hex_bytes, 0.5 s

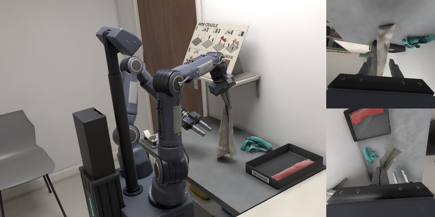R 232 582 1545, 24 95 21, -86 31 -40, 2. L 133 767 1647, 71 44 -55, 62 -1 78, 49. Base. Camera 913, -4 35 93, 99 11 0

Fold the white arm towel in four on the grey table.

82776F80C829878988F827496EC8A96857A374E8E4800800800
